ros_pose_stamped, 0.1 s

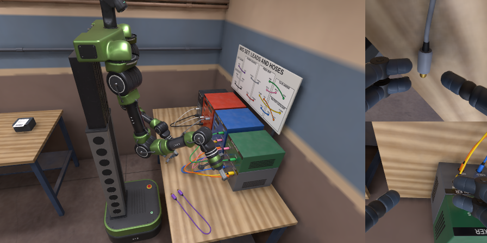R 496 -489 311, 36 7 -93, -18 98 0, 59, tips 0 -39 137, 12 38 138, -12 37 138. L 304 -68 41, -9 -13 -99, 81 -58 0, 30, tips 0 25 129, 12 -23 131, -12 -23 131. Base. Camera 144 -1079 1061, 20 80 -56, 98 -21 4
right_pose: {position: {x: 0.4958, y: -0.4890, z: 0.3108}, orientation: {x: -0.087, y: 0.978, z: 0.018, w: 0.187}}
right_gripper: {position: 0.0592}
right_thumb: {thumb_x: 0.0000, thumb_y: -0.0388, thumb_z: 0.1371}
right_index: {index_x: 0.0115, index_y: 0.0377, index_z: 0.1382}
right_middle: {middle_x: -0.0115, middle_y: 0.0375, middle_z: 0.1384}
left_pose: {position: {x: 0.3043, y: -0.0675, z: 0.0414}, orientation: {x: 0.887, y: 0.455, z: -0.067, w: 0.036}}
left_gripper: {position: 0.0303}
left_thumb: {thumb_x: 0.0000, thumb_y: 0.0245, thumb_z: 0.1291}
left_index: {index_x: 0.0115, index_y: -0.0228, index_z: 0.1307}
left_middle: {middle_x: -0.0115, middle_y: -0.0230, middle_z: 0.1306}
base: {forward: 0.0000, left: 0.0000, turn_left: 0.000}

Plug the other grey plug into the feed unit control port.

right_pose: {position: {x: 0.4957, y: -0.4891, z: 0.3107}, orientation: {x: -0.086, y: 0.978, z: 0.019, w: 0.187}}
right_gripper: {position: 0.0590}
right_thumb: {thumb_x: 0.0000, thumb_y: -0.0387, thumb_z: 0.1365}
right_index: {index_x: 0.0115, index_y: 0.0375, index_z: 0.1382}
right_middle: {middle_x: -0.0115, middle_y: 0.0374, middle_z: 0.1378}
left_pose: {position: {x: 0.3022, y: -0.0688, z: 0.0343}, orientation: {x: 0.892, y: 0.446, z: -0.072, w: 0.036}}
left_gripper: {position: 0.0304}
left_thumb: {thumb_x: 0.0000, thumb_y: 0.0246, thumb_z: 0.1290}
left_index: {index_x: 0.0115, index_y: -0.0233, index_z: 0.1306}
left_middle: {middle_x: -0.0115, middle_y: -0.0231, middle_z: 0.1305}
